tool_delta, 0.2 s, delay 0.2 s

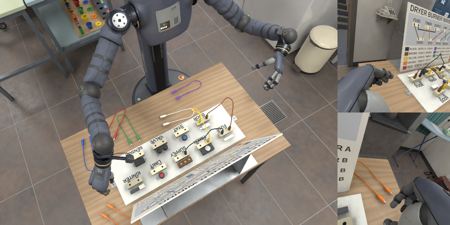R -278 1028 208, 0 100 0, -29 0 -96, 11, tips 14 28 125, 15 65 125, 6 43 74, -10 40 66, -22 39 59. L 380 991 690, -76 59 -27, -27 9 96, 96, tips 15 12 123, 21 -106 124, 4 -106 125, -13 -107 122, -28 -104 102. Camera 1131, -4 89 46, 100 4 0

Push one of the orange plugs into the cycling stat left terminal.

R502549541500496500501t500500500i500500500m500500500r500500500l500501500 L500500500
